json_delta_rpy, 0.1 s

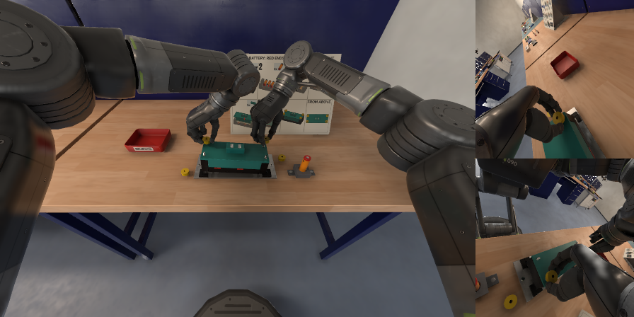R 562 -85 102, 0 0 -100, -58 81 0, 18, tips 14 27 125, 24 61 125, 7 59 125, -10 43 56, -22 42 51. L 562 102 102, 0 1 -100, -4 -100 -1, 17, tips 15 -28 125, 24 -60 126, 6 -59 126, -10 -43 56, -22 -41 51. Base. Head 0 36. Camera 167 0 413, 70 0 -71, 0 -100 0

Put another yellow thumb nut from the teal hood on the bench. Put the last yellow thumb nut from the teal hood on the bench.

{"right": {"position": {"x": -0.1, "y": -0.3, "z": -2.7}, "grip": 0.03}, "left": {"position": {"x": 0.5, "y": 0.6, "z": -2.5}, "grip": 0.02}}
